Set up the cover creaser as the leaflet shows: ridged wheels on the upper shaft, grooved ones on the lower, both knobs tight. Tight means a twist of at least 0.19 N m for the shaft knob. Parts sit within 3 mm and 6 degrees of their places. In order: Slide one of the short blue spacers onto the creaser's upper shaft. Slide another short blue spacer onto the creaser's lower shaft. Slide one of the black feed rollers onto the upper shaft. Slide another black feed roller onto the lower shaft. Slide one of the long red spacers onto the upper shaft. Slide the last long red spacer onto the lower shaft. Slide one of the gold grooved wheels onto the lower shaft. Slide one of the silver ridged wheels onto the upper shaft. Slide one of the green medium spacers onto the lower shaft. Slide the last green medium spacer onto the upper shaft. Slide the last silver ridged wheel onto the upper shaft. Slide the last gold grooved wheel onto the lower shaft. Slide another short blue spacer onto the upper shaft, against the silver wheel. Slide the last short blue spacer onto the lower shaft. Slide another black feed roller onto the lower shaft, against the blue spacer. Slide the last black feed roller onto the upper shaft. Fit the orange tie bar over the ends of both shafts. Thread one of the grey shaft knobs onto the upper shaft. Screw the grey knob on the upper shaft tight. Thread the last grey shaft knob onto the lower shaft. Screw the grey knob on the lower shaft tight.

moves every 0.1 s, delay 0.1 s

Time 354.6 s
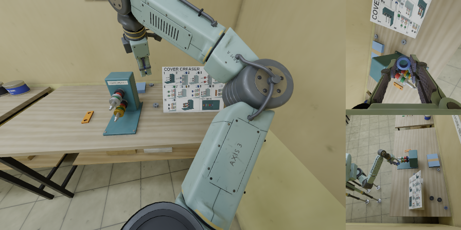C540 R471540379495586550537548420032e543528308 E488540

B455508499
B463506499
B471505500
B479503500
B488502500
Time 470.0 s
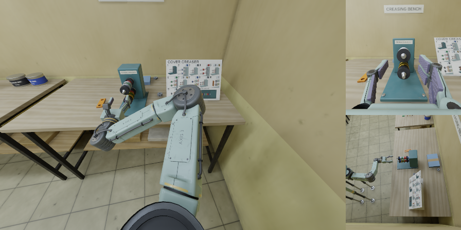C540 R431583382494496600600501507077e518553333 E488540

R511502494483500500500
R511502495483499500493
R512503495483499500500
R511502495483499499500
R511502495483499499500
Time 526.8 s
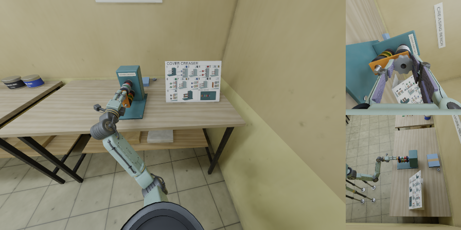C540 R429583392494500600543410503042e479653297 E488540

R499500501499500513500
hold
hold
R500500500500500500522
hold
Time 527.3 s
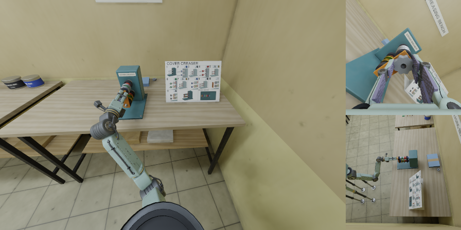C540 R429583393494500600558419504042e478653297 E488540

hold
hold
hold
hold
hold
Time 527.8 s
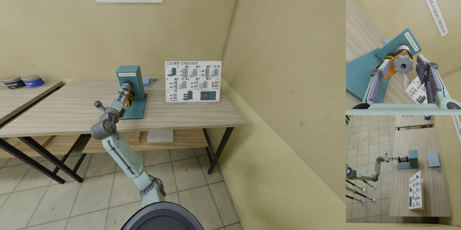C540 R429583392494500600558419504064e478653297 E488540

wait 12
R500498500
R500497500
hold
hold
hold
R500500500500500496500
R500501500501500485500
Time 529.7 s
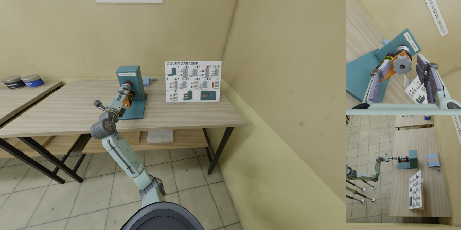C540 R429583392494500600557418504064e478653297 E488540

R500501500502500474500
R500501500502500468500
R500501500502500467500
R500501500502500467500
R501501500501500467500
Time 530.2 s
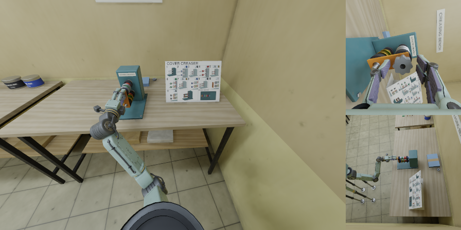C540 R429583392494500600508400500064e481652299 E488540

R501500500501500468500
R500500500502500468500
R500500500502500468500
R500500500502500467500
R500500500502500467500
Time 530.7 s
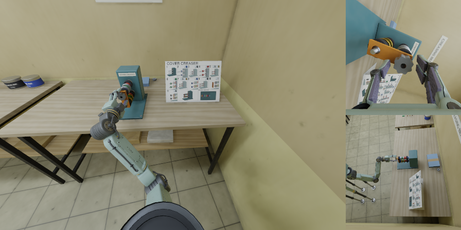C540 R429583392494500600452412497064e484651301 E488540

R500501500502500468500
R500501500502500468500
R499500500502500468500
R500499500502500468500
R500499500501500467500
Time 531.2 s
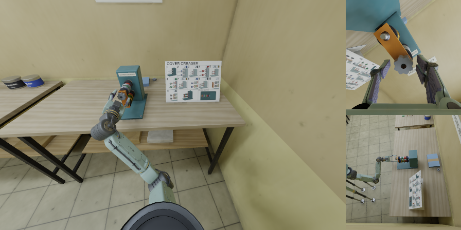C540 R429583392494499600409458495064e488650304 E488540

R500500500501500467500
R500500500502500468500
R500500500502500468500
R501500500502500467500
R500500500502500467500
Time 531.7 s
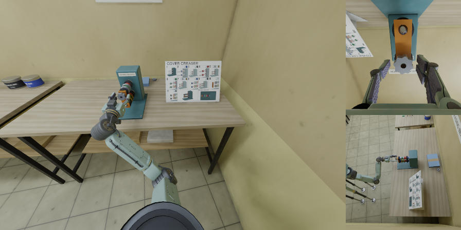C540 R429583392494500600401510494064e492647308 E488540

R500500501502500468500
R500500501502500468500
R500500500501500468500
R500500500501500468500
R499500500502500467500
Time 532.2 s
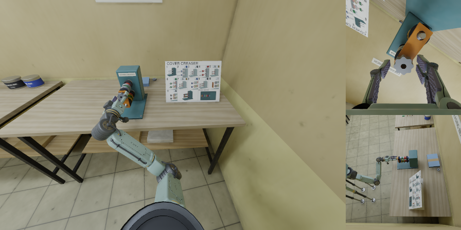C540 R429583392494500600426567496064e498643312 E488540

R500500500502500471500
R500500500501500484500
R500499500500500494500
hold
hold
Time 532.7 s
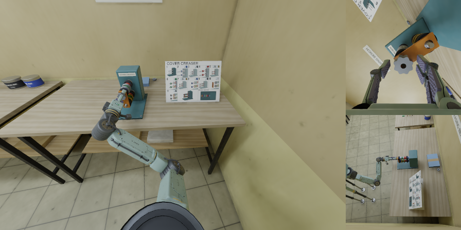C540 R429583392494500600442581497064e500641315 E488540

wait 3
R500500500500500500460
R500499500500500500460
R500500500500500500460
R500500500500500500460
R500501500500500500460
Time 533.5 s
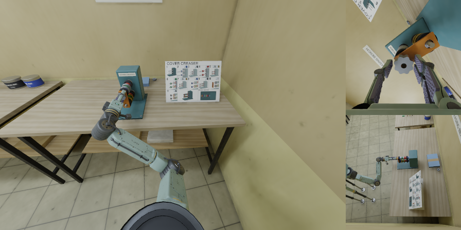C540 R429583392494500600442581497045e500641315 E488540

R500500500500500500460
R500500500500500500490
R500500500500500500490
R500500500500500500490
hold
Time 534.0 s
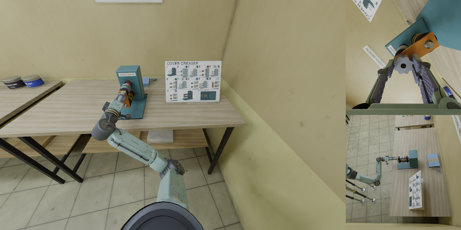C540 R429583392494500600442581497042e500641315 E488540

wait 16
R500500500500500505500
R500500500499500520500
R500500500498500534500
R501500500498500541500
R501500500498500542500
R500500500498500542500
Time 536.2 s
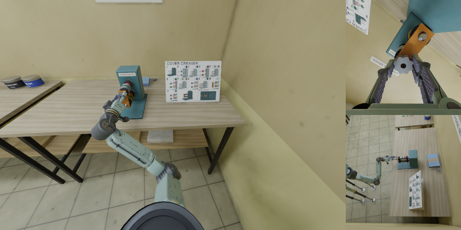C540 R429583392494500600408539495042e494646309 E488540

R500500500498500542500
R500500500498500541500
R501500500498500542500
R500500500498500542500
R500500500498500542500
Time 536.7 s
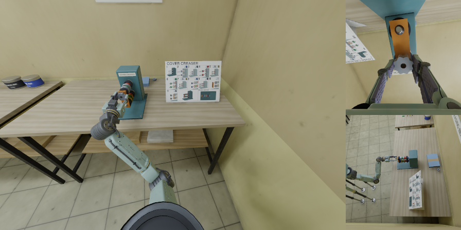C540 R429583392494500600404472494042e486651303 E488540

R500500500498500541500
R500500500498500541500
R500500500498500542500
R500500500497500543500
R500500500498500542500
